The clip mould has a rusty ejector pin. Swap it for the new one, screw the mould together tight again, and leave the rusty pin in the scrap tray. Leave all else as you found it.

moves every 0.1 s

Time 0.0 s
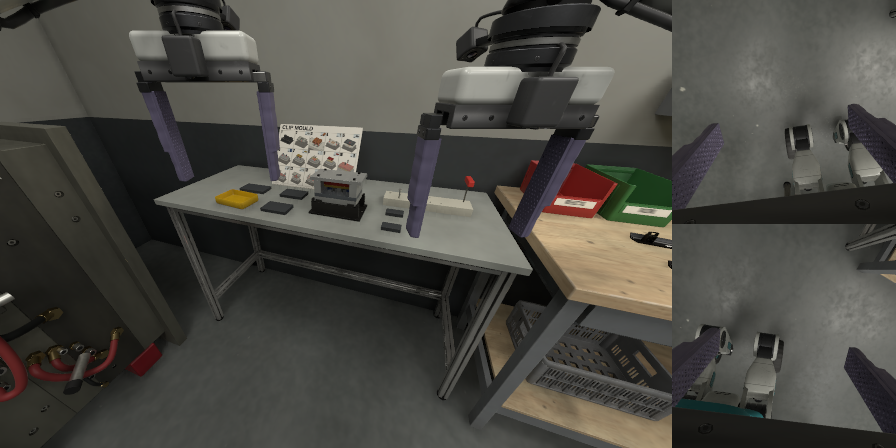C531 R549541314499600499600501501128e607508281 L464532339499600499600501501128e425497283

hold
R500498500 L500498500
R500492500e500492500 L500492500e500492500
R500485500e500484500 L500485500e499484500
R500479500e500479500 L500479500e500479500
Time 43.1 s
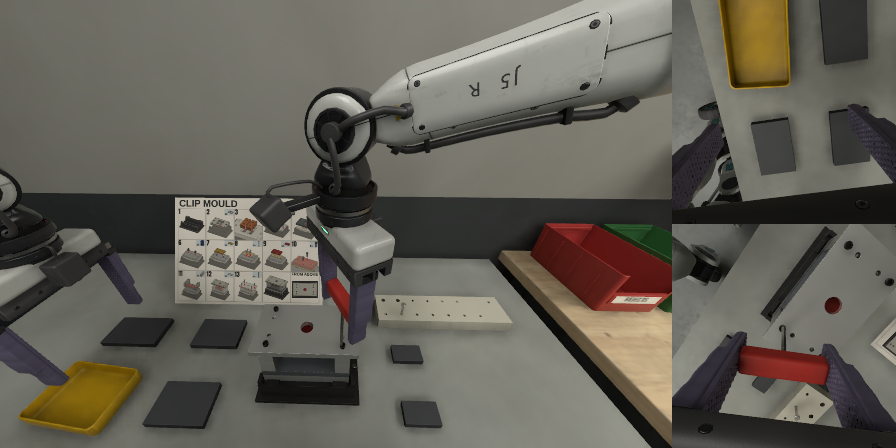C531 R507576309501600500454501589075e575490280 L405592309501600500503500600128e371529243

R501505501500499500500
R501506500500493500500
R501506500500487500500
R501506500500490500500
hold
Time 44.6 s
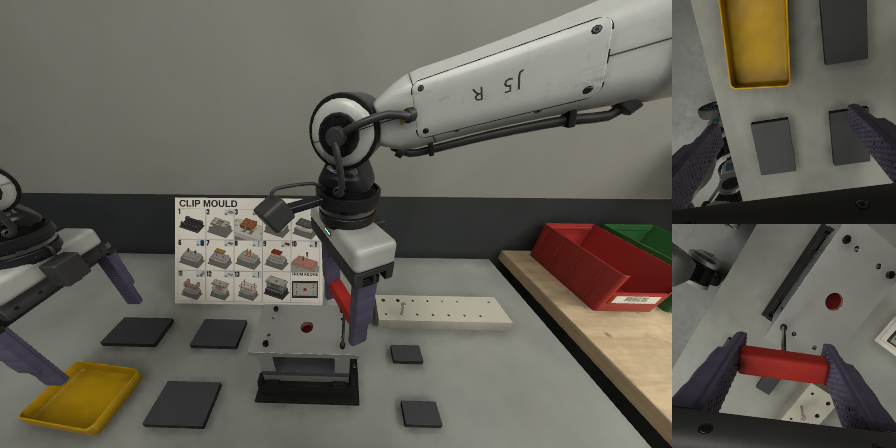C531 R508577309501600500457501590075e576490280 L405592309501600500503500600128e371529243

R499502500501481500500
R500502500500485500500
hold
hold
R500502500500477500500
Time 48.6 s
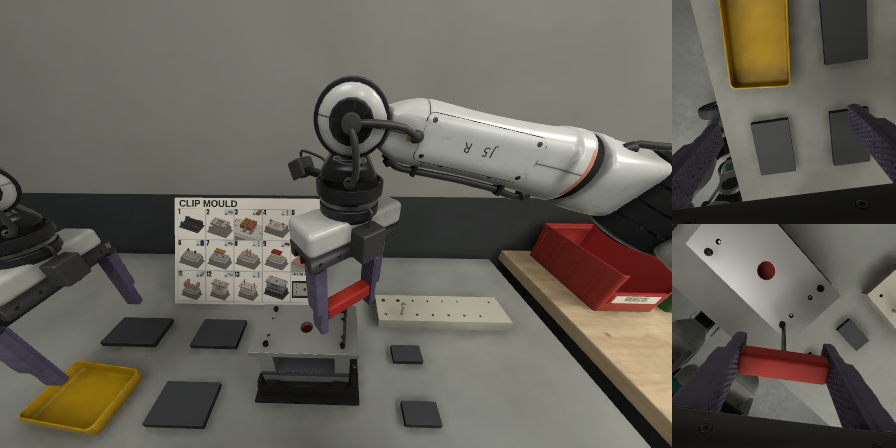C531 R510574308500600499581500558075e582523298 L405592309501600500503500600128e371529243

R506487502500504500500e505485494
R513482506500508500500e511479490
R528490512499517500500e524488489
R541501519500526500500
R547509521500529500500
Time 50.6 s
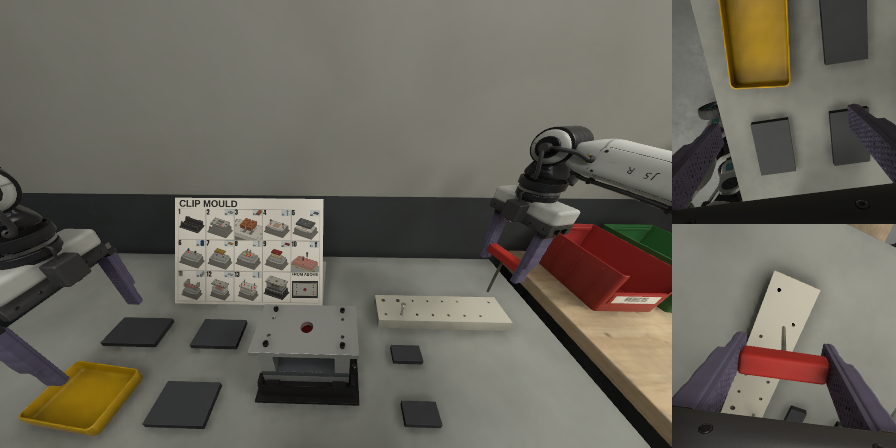C531 R603590349498600500516500401075e621530278 L405592309501600500503500600128e371529243

R533519517501521499500
R520526511501513499500
R508525505
R501519502500501500500
R499510501
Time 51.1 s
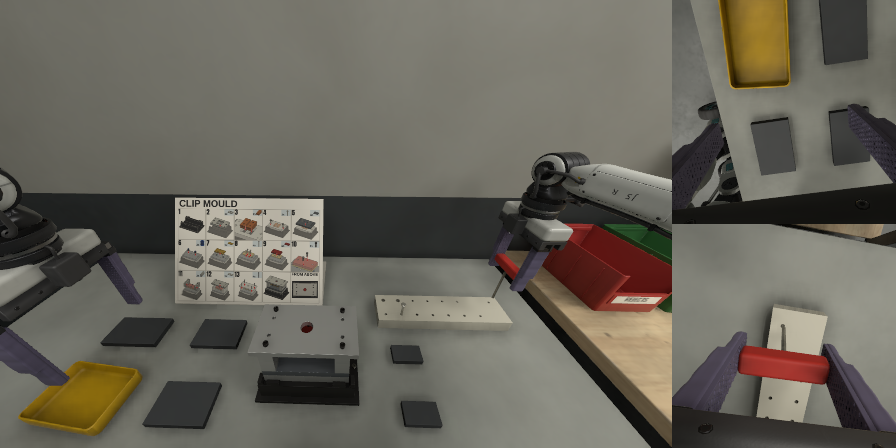C531 R610601353499600500499500400075e620535280 L405592309501600500503500600128e371529243

hold
hold
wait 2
R498503500
R497507500
R498509500
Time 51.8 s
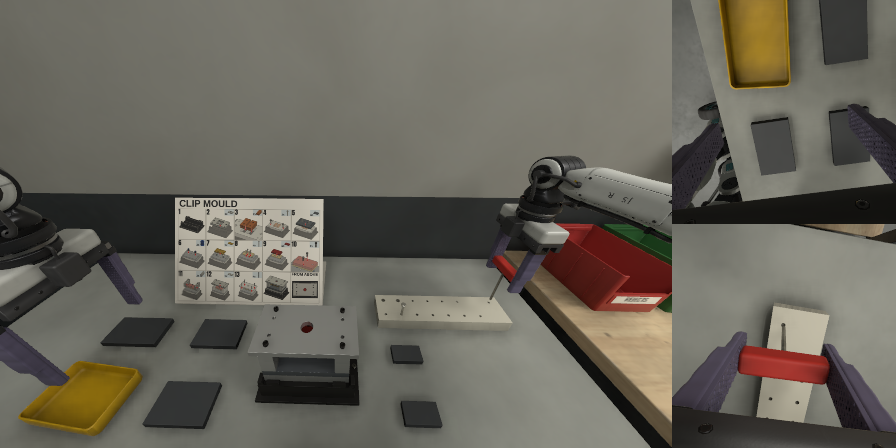C531 R609603353499600500499500400075e620536280 L405592309501600500503500600128e371529243

R500507500
R501505500
R501504500
R500503500
R499503500
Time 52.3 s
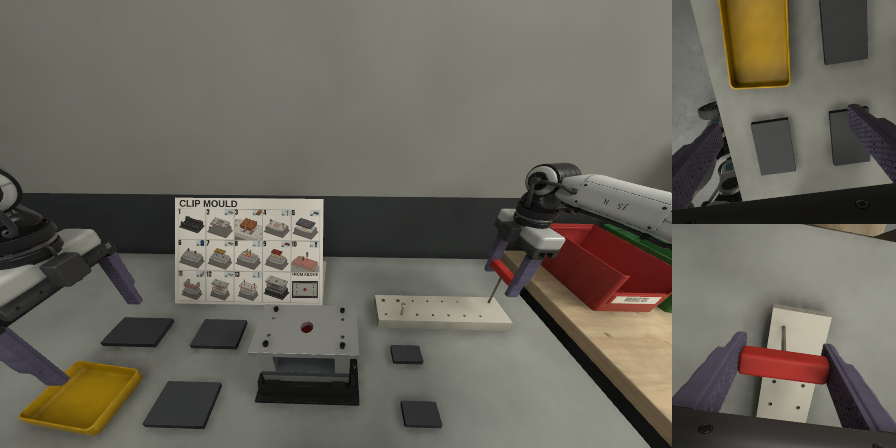C531 R609606354499600500499500400075e620537280 L405592309501600500503500600128e371529243

R499504500
R500504500
hold
hold
hold
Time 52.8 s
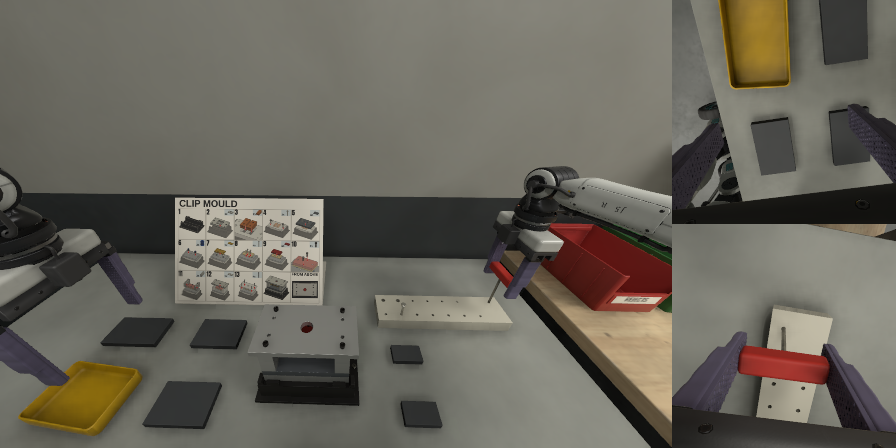C531 R609607354499600500499500400075e620538280 L405592309501600500503500600128e371529243

R500506500
R500512501
R500513501
R499509500501500500522
R499504500
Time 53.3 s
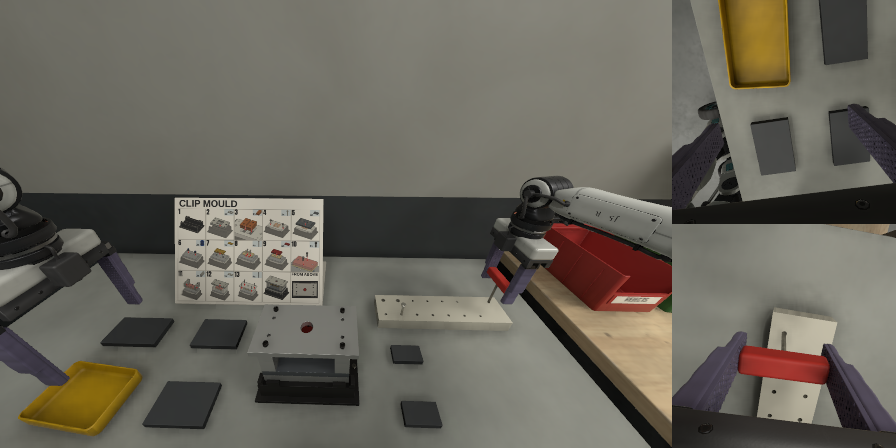C531 R610612354499600501499501400075e620540280 L405592309501600500503500600128e371529243

R499501500500500500500
hold
hold
hold
R501500500
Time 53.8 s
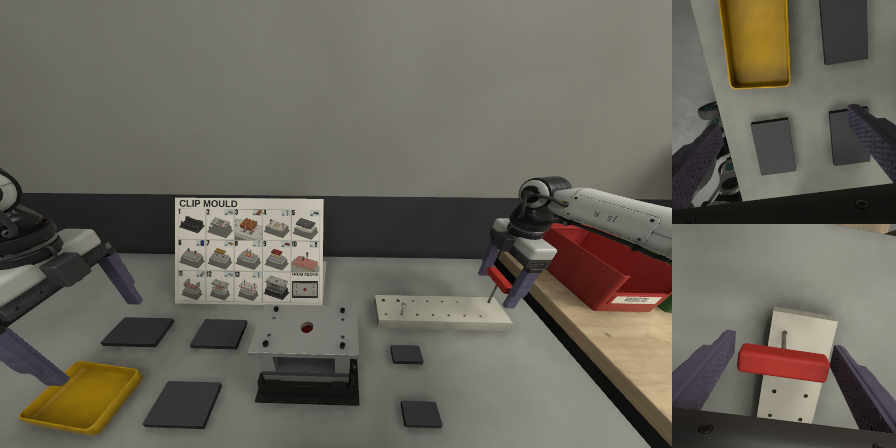C531 R609612354499600501499501400097e620540281 L405592309501600500503500600128e371529243

hold
hold
hold
R500487500
R499473500500500500460
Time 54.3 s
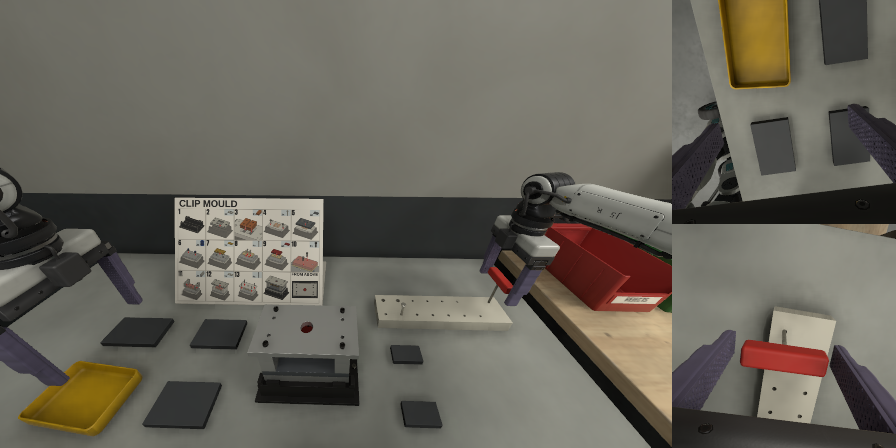C531 R609610354499600501499501400097e620539280 L405592309501600500503500600128e371529243

R496460500500501500460
R492457498500505500460
R477469494500520500500
R462485489500535500460e499488499
R454493486499541500460
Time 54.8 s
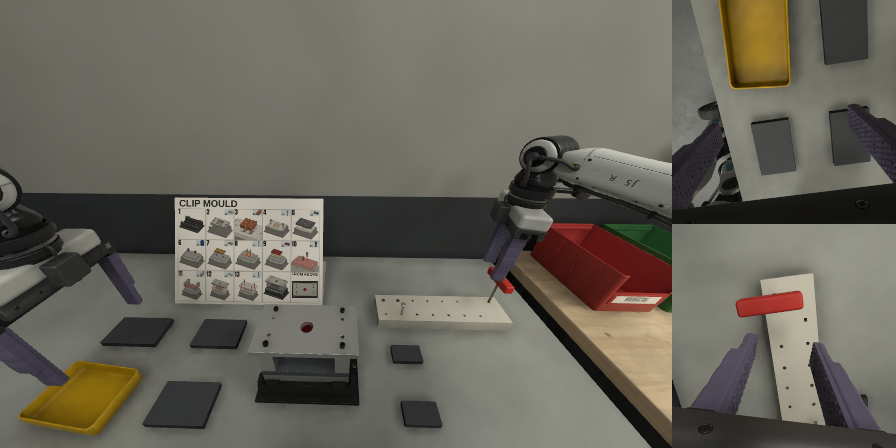C531 R599593351500600502470501404055e619532280 L405592309501600500503500600128e371529243

R452495486499542500467
R452495486500542501500
R452495486500543501500
R451494486500543501500
R450493486500542500500
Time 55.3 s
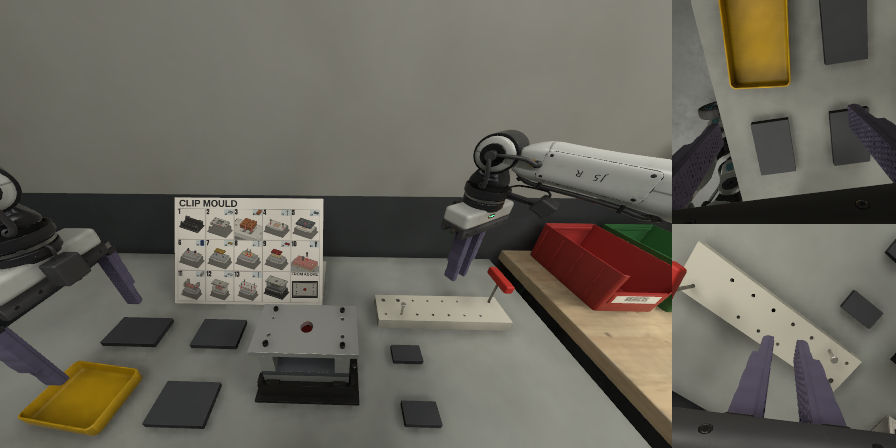C531 R572590344500600502411501455022e615528283 L405591309501600500503500600128e371529243

R451493486499542500500e482486510
R452495487499543501500
R452495487500543501500
R452495486500542501500
R452494486500542500500
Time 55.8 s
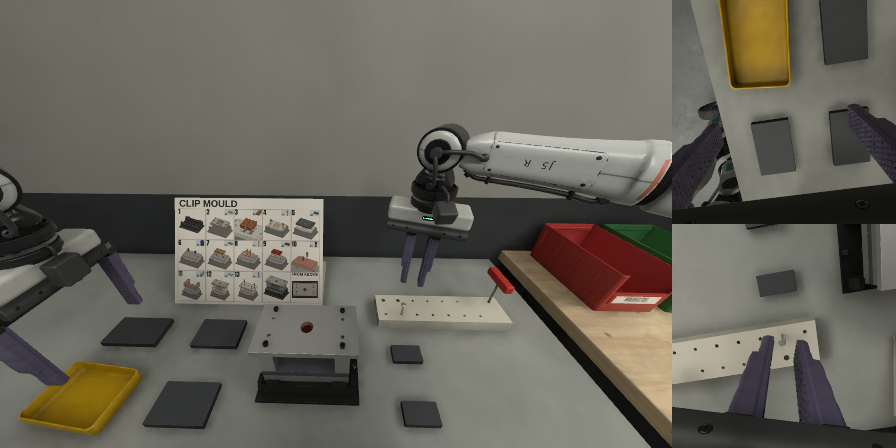C531 R544587337501600501406501534022e603522289 L405592309501600500503500600128e371529243

R452495485500542500500
R451496486500543501500
R450496486500543501500
R451496487500542500500
R455499488500540500500e464487504
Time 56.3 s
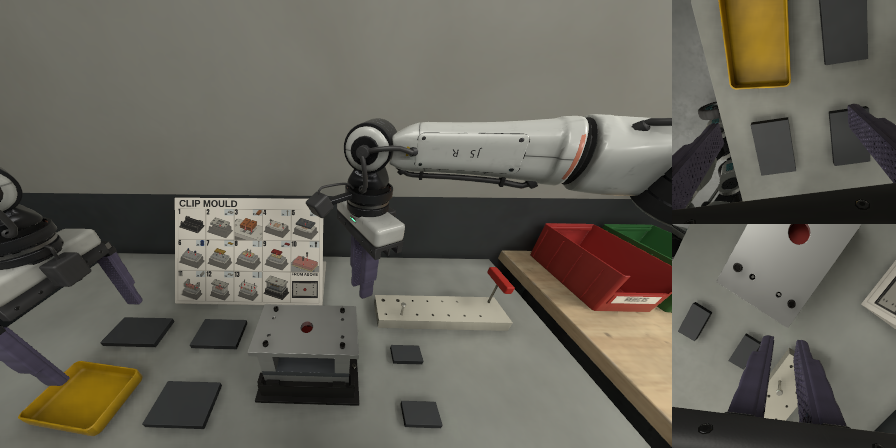C531 R515584329502600500466501594022e584515295 L405592309501600500503500600128e371529243

R469510492500528501500
R484522495500515501500
R494524498500506501500
R498518500
R500509500
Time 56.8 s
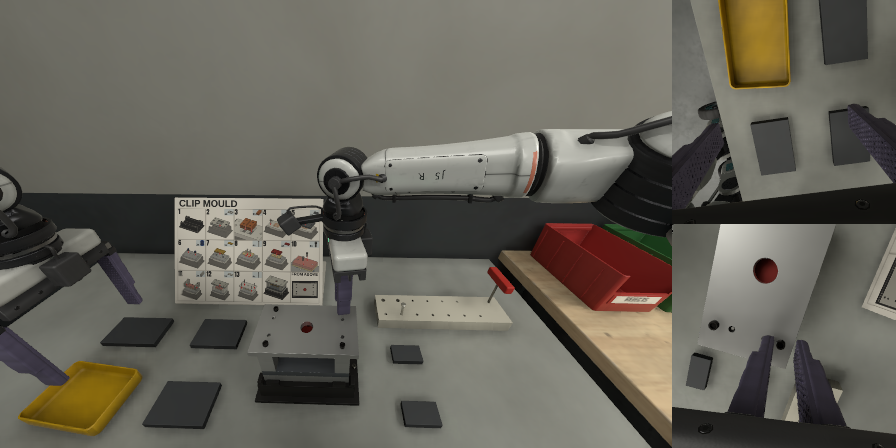C531 R508594327501600500487501599022e577516297 L405592309501600500503500600128e371529243

R500503499500500500500
hold
hold
R501504500500502500500
R501507499500503500478
R501506499500502500500
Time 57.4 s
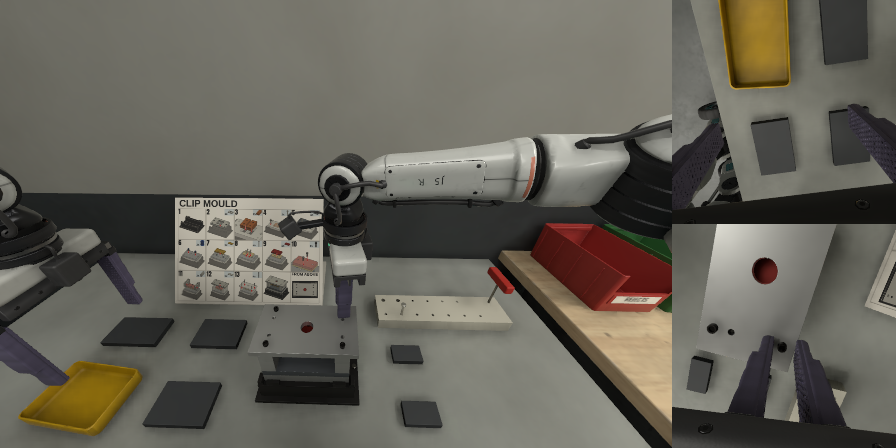C531 R509596327501600500489501599022e577517297 L405592309501600500503500600128e371529243

hold
hold
R500500501500497500500
R500500501500478500500
R500500501500458500500
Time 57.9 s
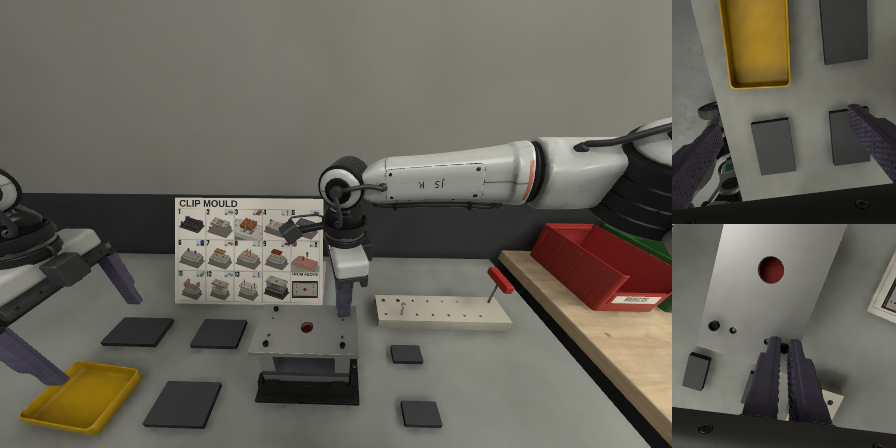C531 R509596327501600500476501597008e578518297 L405592309501600500503500600128e371529243

R500500500500449500500
R500500500500448501500
R500500499500448501500
R501500499500448500500
R501500499500448500500
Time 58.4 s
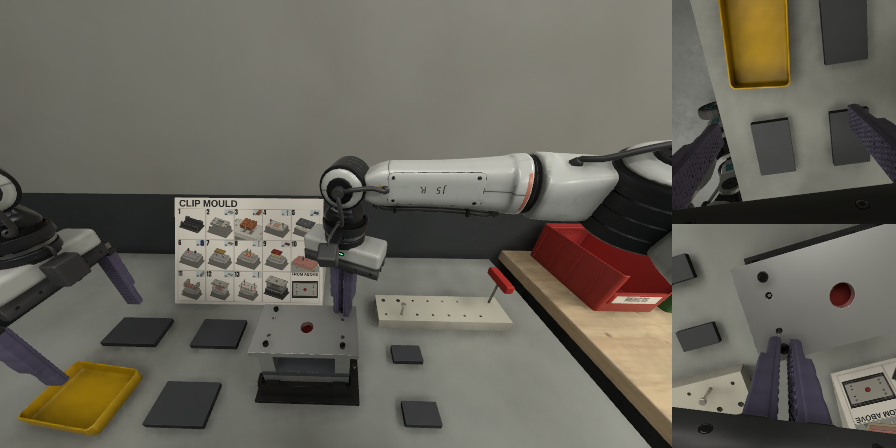C531 R508596326501600501406500533008e579523298 L405592309501600500503500600128e371529243

R501500499500448500500
R501500499500447500500
R501500499500447499500
R501500499500448499500e501502500
R501499499500448500500
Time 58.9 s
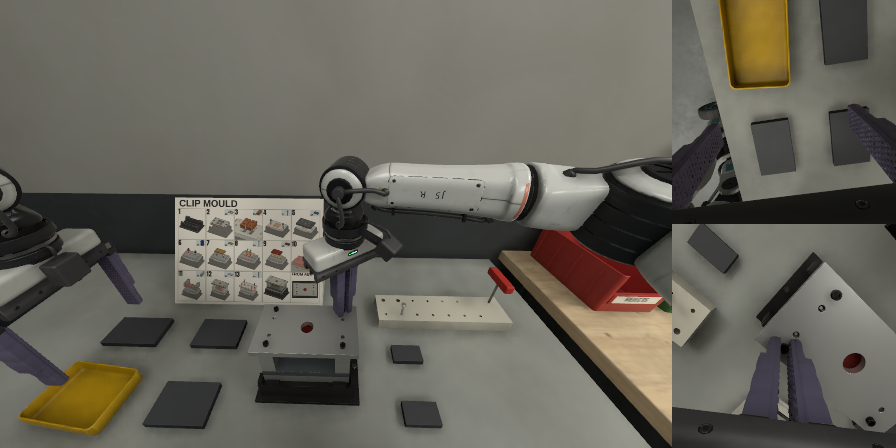C531 R509596325500600502421501439008e580526299 L405592309501600500503500600128e371529243

R502499499500448500500
R502499499500448499500
R502499499500448499500
R502499499500447499500
R502499499500447499500
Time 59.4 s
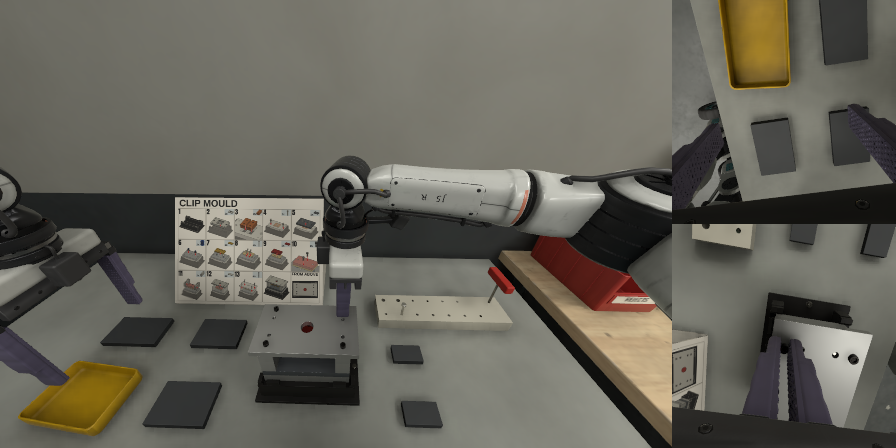C531 R509596325498600501499501400008e580530300 L405592309501600500503500600128e371529243

R502499499500448499500
R502499500500448499500
R502499500500448499500
R502499500500448499500
R502499500500448499500e499499500
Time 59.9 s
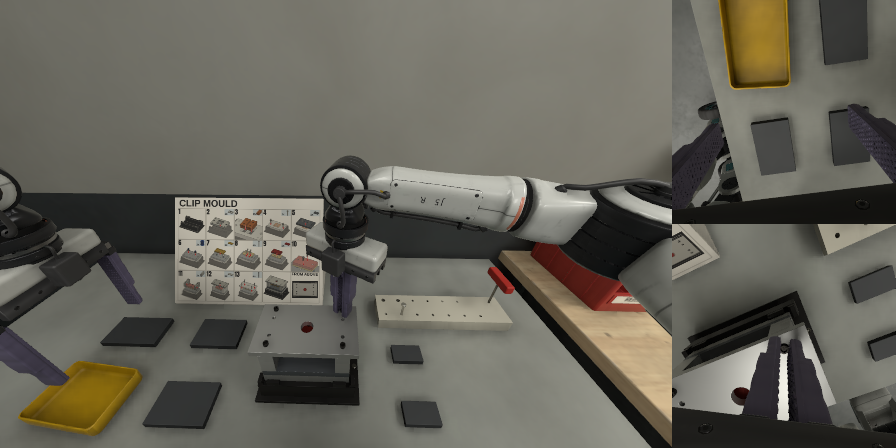C531 R510596326498600499589501454008e580533300 L405592309501600500503500600128e371529243

R502499500500448499500
R502499500500448499500
R502499500500447499500
R501499500501447500500
R501499500501448500500
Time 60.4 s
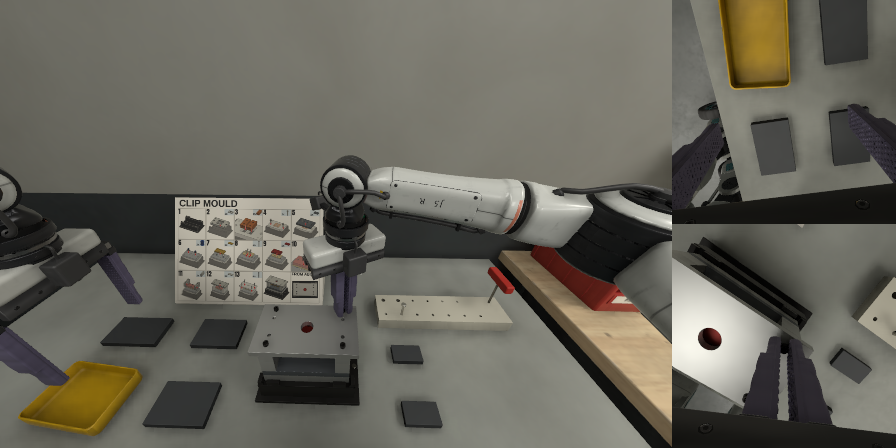C531 R510596326499600499586501551008e580534300 L405592309501600500503500600128e371529243

R501499500500452499514
R501499500500470499509
hold
hold
R500500500500500500500
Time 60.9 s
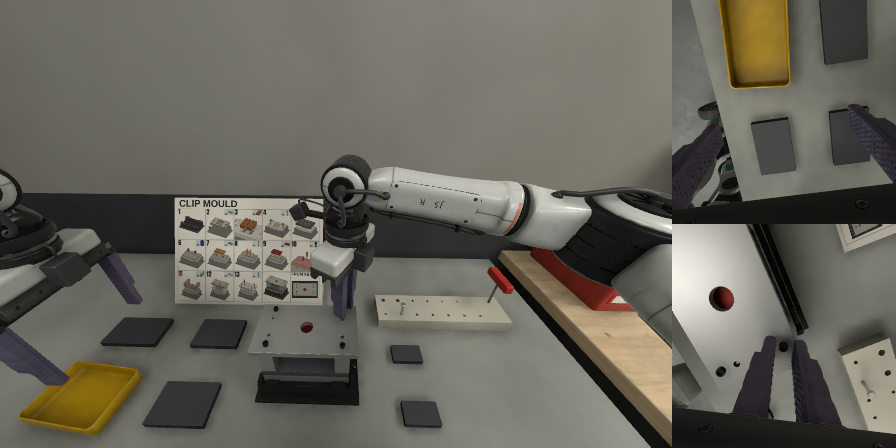C531 R510596327500600499554501584017e580535301 L405592309501600500503500600128e371529243

hold
hold
hold
R499500500500522500500
R499500500500545500500
R500500500500552500500
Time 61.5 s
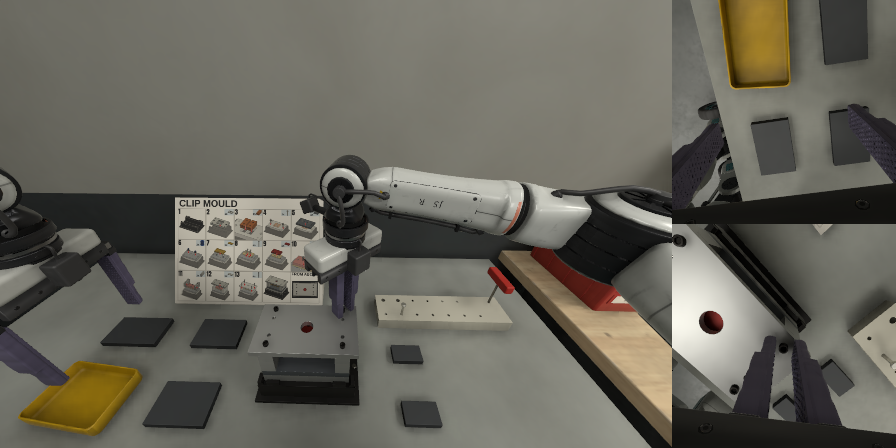C531 R510596327500600499585501553017e580535301 L405592309501600500503500600128e371529243

R500500500500552500500e500493499
R500500500500552500500
R500500499500552500500
R500500500500553500500
R500500500500553500500
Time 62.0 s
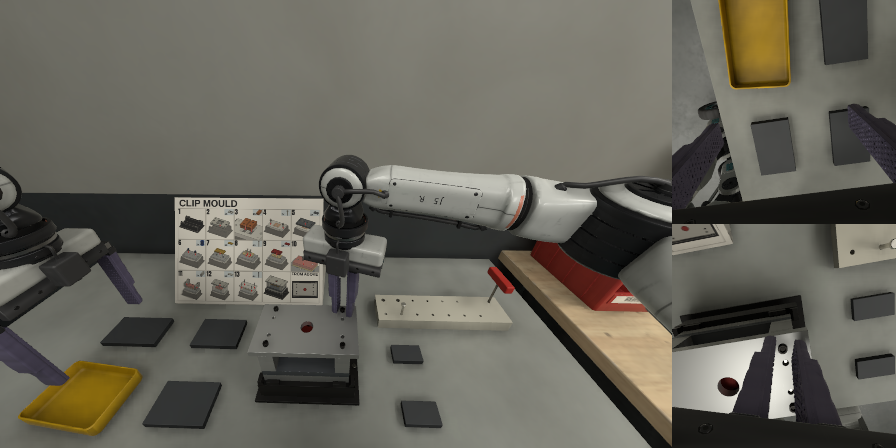C531 R510596326499600500590500457017e580532300 L405592309501600500503500600128e371529243

R499500500500552501500
R499500500500552501500
R500500500500552500500
R500500500500552500500
R500500500500553500500e499493499
